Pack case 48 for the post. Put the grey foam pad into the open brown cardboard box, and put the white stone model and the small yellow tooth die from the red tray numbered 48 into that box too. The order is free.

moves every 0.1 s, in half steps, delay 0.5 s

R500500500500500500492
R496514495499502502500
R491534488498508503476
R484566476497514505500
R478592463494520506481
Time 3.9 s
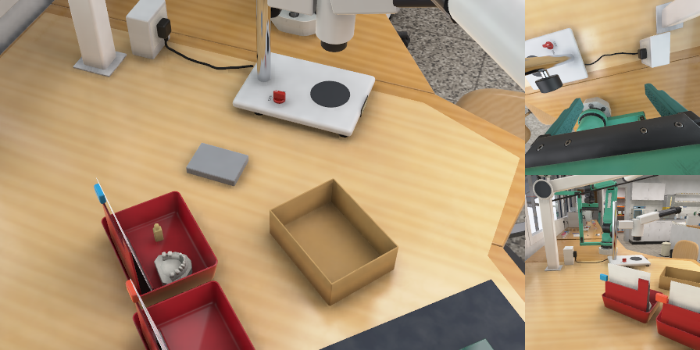C548 R465717608500600500407500536110

R467602443493524508500
R457596420491524506483
R451582400492522505500
R452572387492520505486
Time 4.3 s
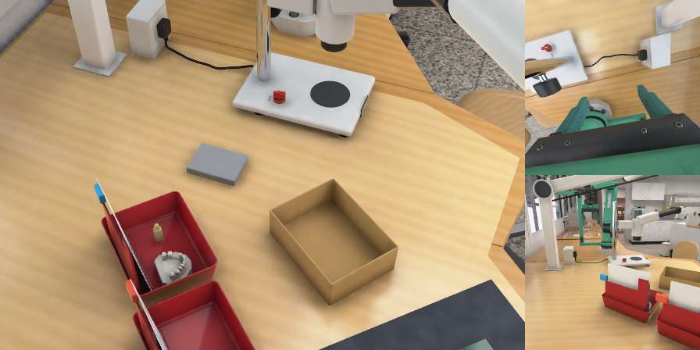C548 R464722607499600499408499539086

R460570380493518503500
R472574380493516503500
R482584384495516501500
R492592390495516501500
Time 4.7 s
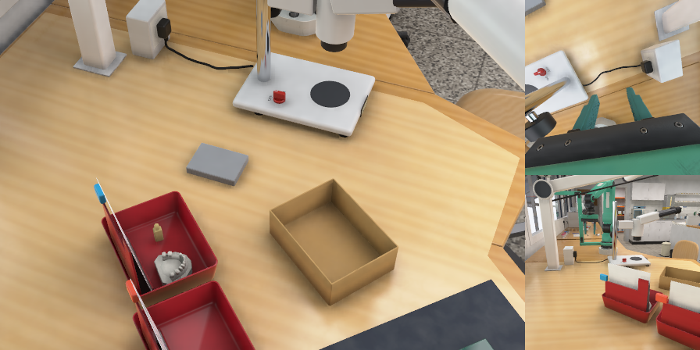C548 R457739595495600496414498551050

R498600396496516500500
R500604400496516500500
R493596395497516498500
R482580386497518498500
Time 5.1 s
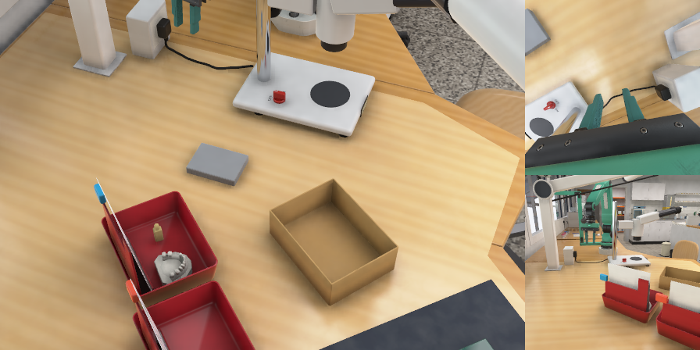C548 R452751576494600493420499560035

R475548375497518498500
R475514368497518498500
R481474369497516498500
R492442378497514498500
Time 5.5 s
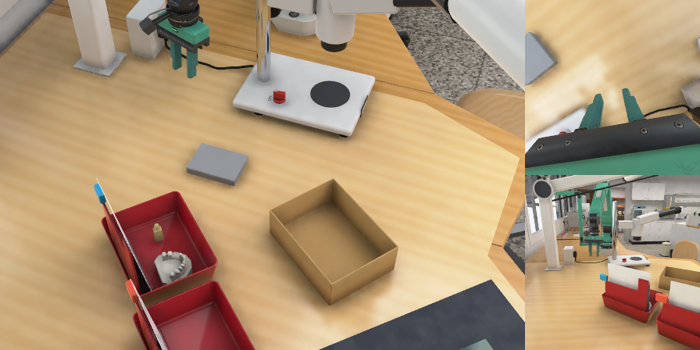C548 R451768559494599492426501567035

R510420391497512498500
R525410408497510498500
R545414418
R562422421
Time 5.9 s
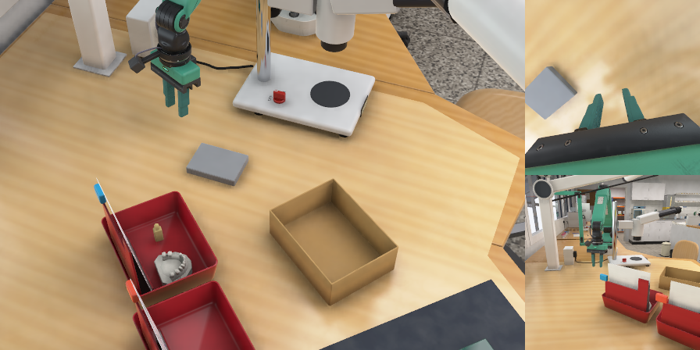C548 R447773537494599492433503574035

R580432422498502499500
R592436425
R604438432498500499500
R613438437497500498500
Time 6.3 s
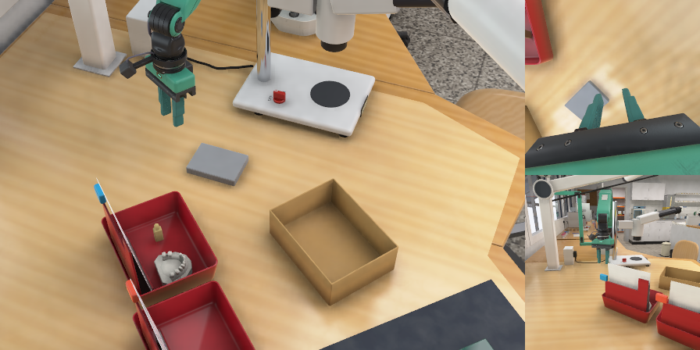C548 R450759521495599490438504578035

R620444444
R626450450498502496500
R631464453
R635478455499504497500
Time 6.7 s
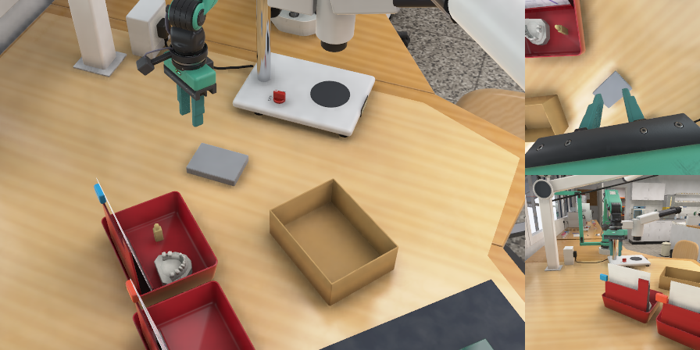C548 R464748508496599490439506579035

R634500453498506496500
R632522452498506496500
R626546450498508496500
R616564451499508497500
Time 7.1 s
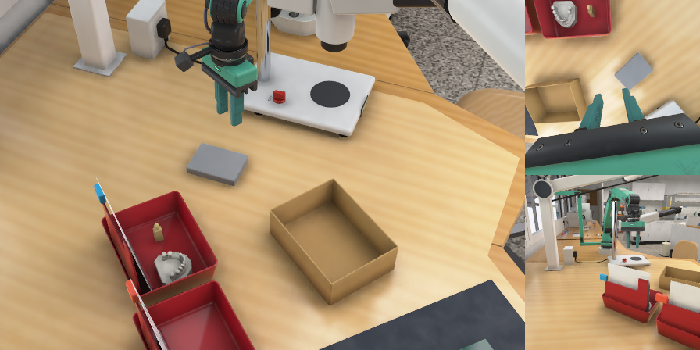C548 R485739499497599488439508579035

R604580456499508497500
R587594464499506497500
R565590474
R543576484498504499500
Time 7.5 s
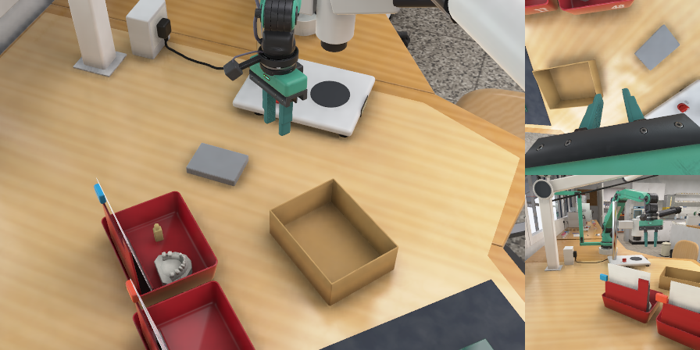C548 R507741491499599488442510581035

R524550491
hold
hold
hold
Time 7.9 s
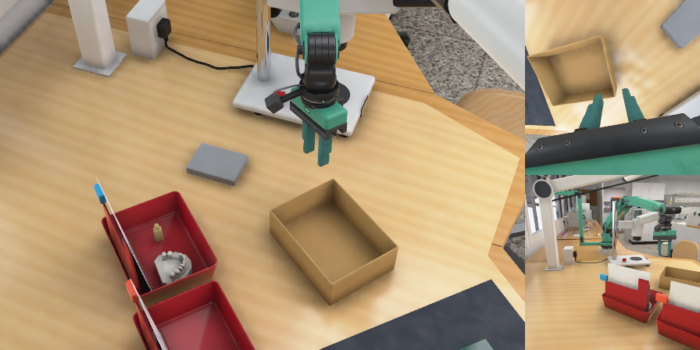C548 R523755484500599488446510583035

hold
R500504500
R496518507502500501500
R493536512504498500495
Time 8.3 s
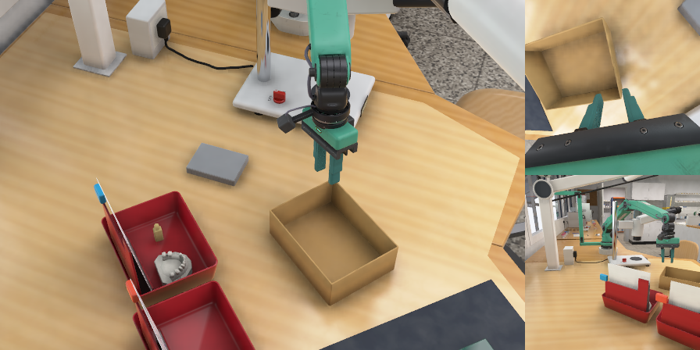C548 R525762483500599487447511584035

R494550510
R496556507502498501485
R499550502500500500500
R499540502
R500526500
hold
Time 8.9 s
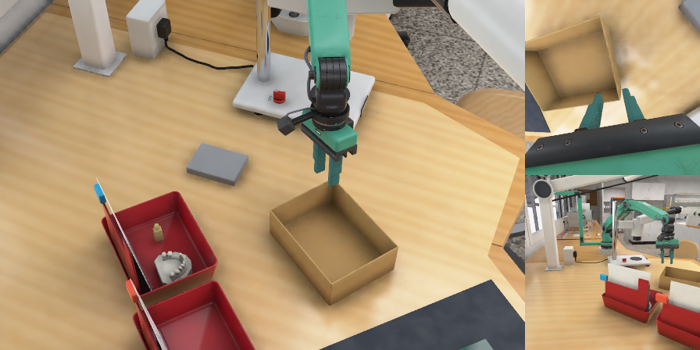C548 R525765484500599488446510584035

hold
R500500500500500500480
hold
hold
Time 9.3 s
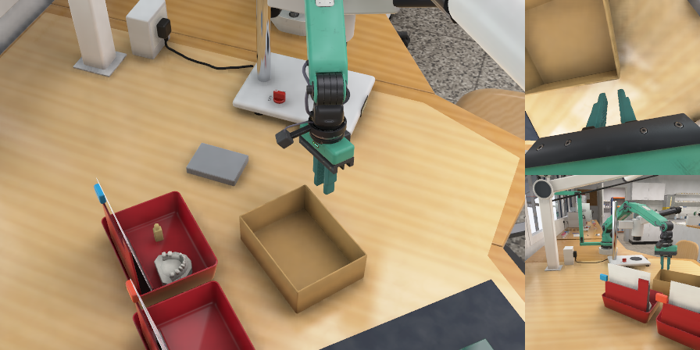C548 R525773485500599489446510584020

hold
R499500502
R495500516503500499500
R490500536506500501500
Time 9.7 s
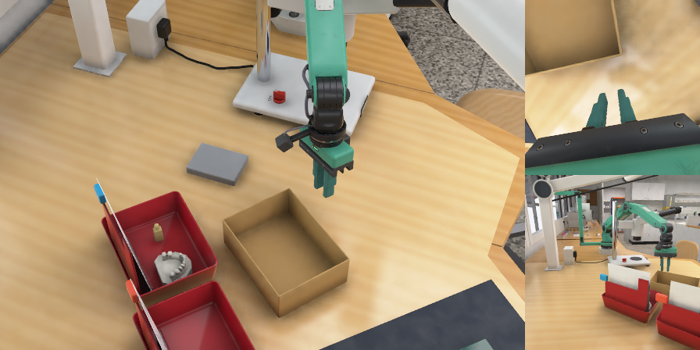C548 R525774485500599489446510584017

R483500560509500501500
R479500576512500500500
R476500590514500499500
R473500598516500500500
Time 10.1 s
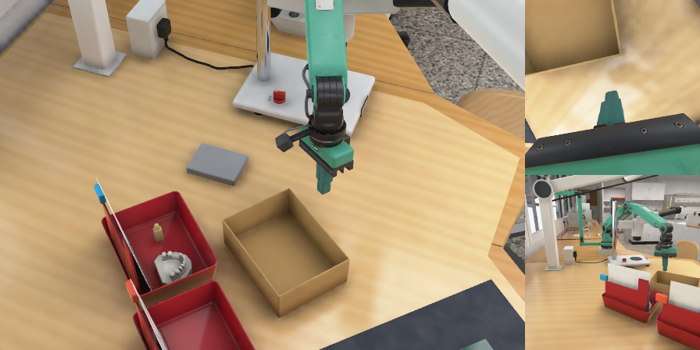C548 R524774485500599489446509584000

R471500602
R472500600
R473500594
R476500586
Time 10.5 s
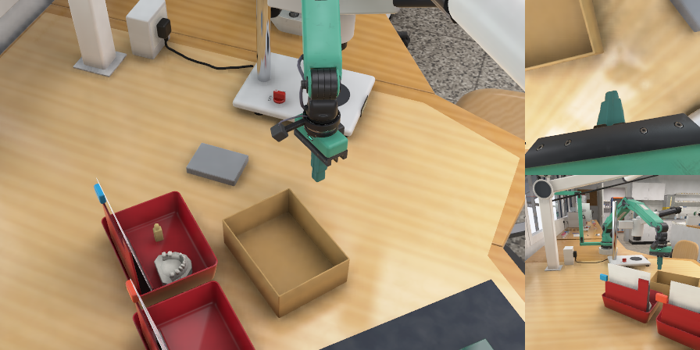C548 R521774497500600495446504584000

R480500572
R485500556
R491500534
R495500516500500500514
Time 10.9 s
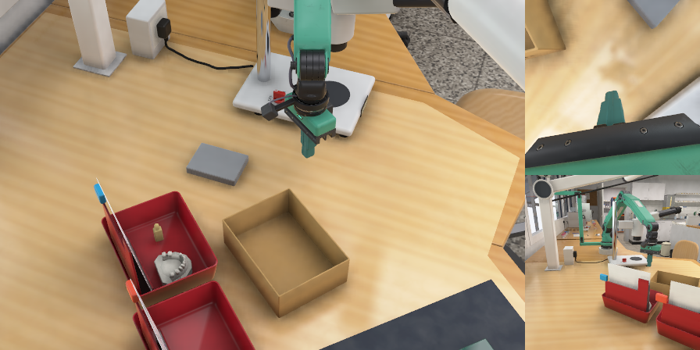C548 R517774514500600499446500584000

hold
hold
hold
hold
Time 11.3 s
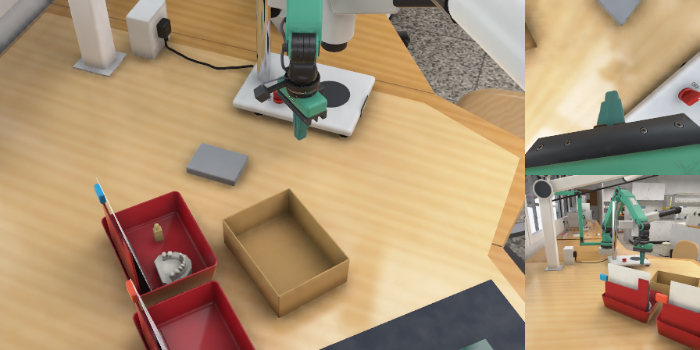C548 R514774524500600500446500584000

hold
R499494483500500500503
R497486463497500501511
R492476432496500500500
R488466408493500500509
R483458389490500501500
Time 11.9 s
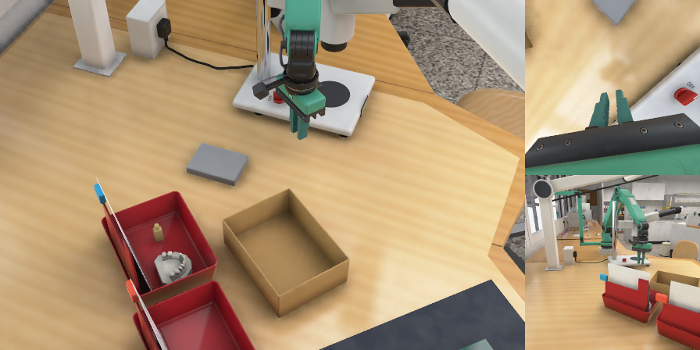C548 R514774524500600499446500584014

R482452379487500502500
R479450373486502501500
R476450373486502501500
R469464378483502501500
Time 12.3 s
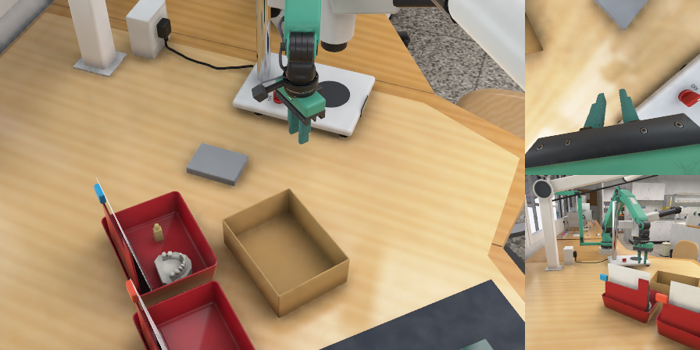C548 R513772517500600498446502584034

R464484389483502501500
R470510419487504502500
R477526449
R488526477496502500500
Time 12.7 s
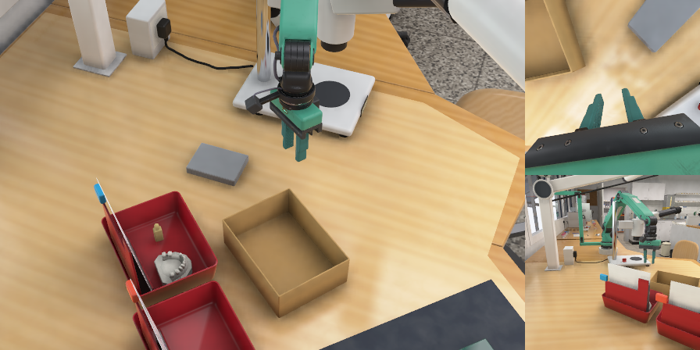C548 R510764497499600491446507584034

hold
hold
hold
hold
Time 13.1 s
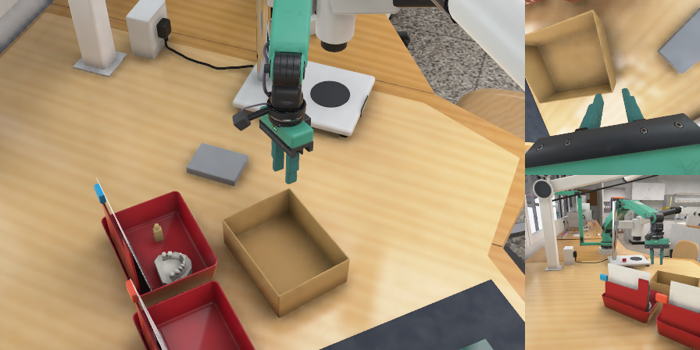C548 R504762480499599484448513584034

R500516500
R498530499500500500496
R498542499
R498542499500500500486
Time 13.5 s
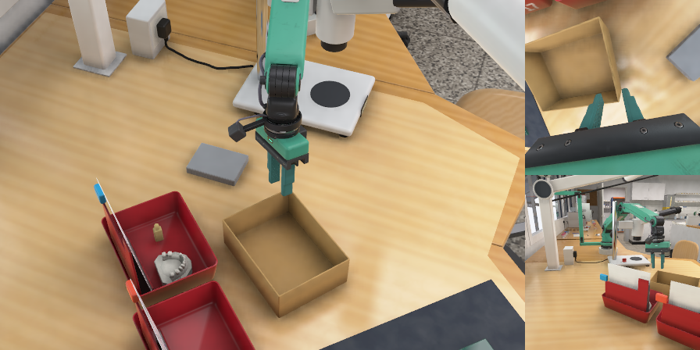C548 R503764478498598482448514584034

R498538499
R498532499
R499522502
hold
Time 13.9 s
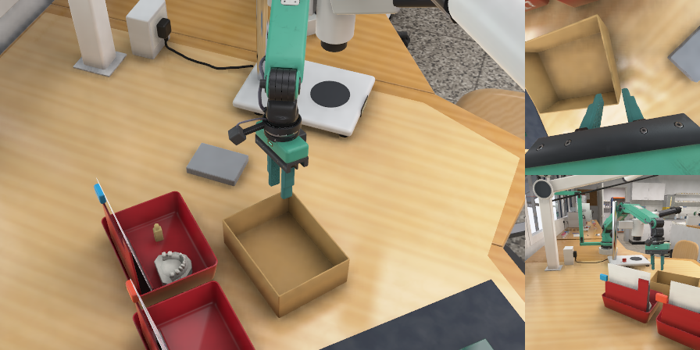C548 R503768478498598482448514584030

hold
R500500500500500500480
hold
hold
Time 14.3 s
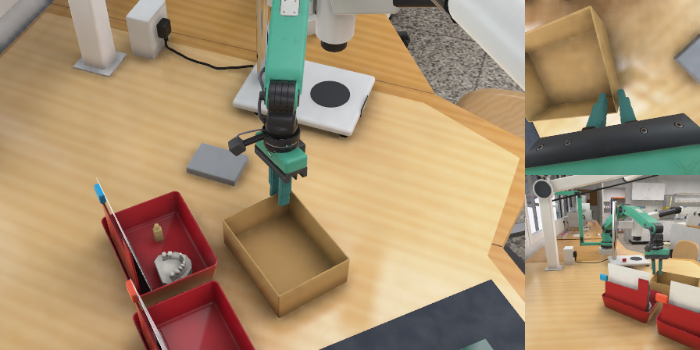C548 R503774478498598483448514584020

hold
R502500501
R504500516503500499500
R509500536507498500500
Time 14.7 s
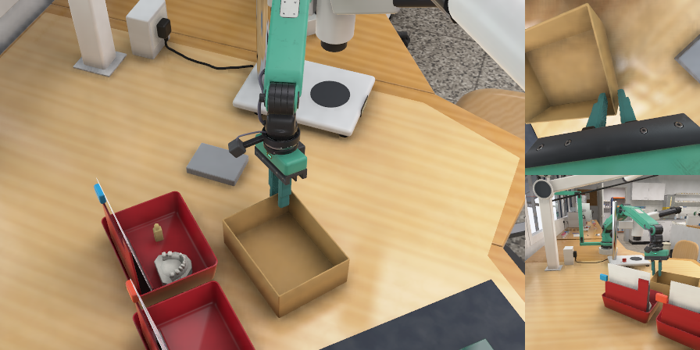C548 R503774478498598483448514584004

R514500558513498498500
R520500575517498499500
R525502590520500498500
R527506598523500497500
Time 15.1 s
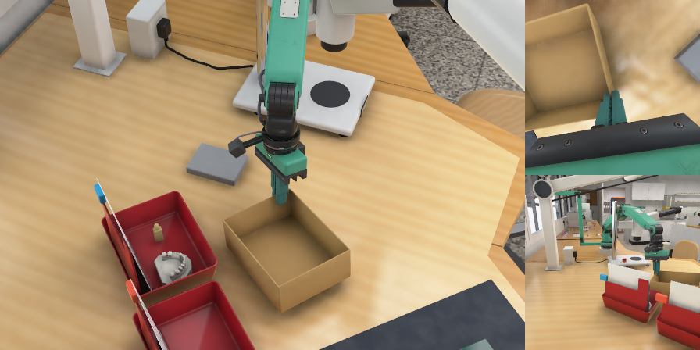C548 R503774479498599483448514584002

R528506604523500497500
R528506604520500498500
R527506603
R524506599
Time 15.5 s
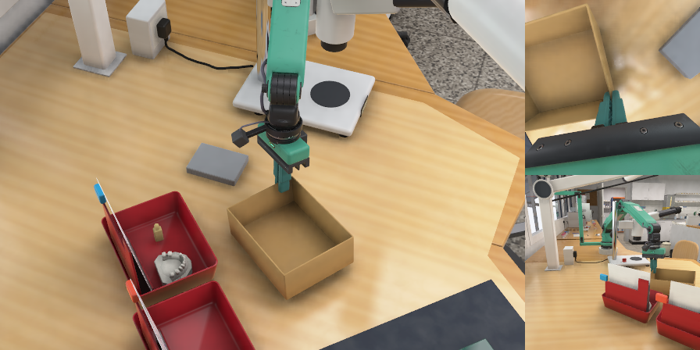C548 R505774489499599489447509584002

R523506593
R520504587
R518504574
R514504558
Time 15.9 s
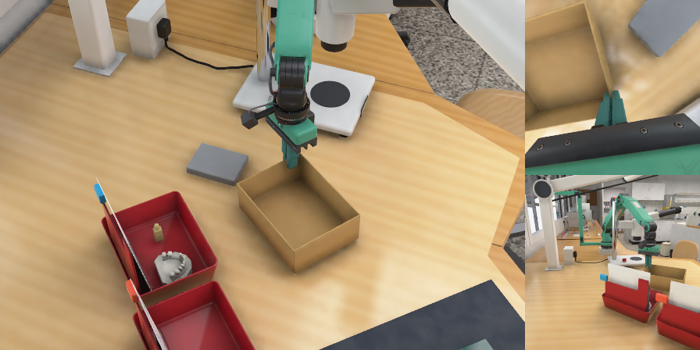C548 R510774506500600498446502584002

R509504536
R505504519504502500512
hold
hold
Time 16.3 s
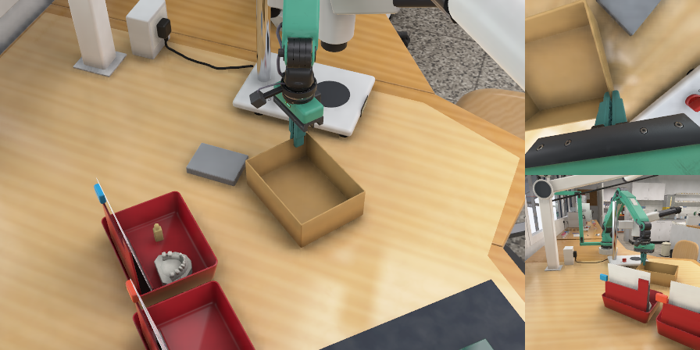C548 R513774520500600498447501585002

hold
hold
R498500499500500500500
hold
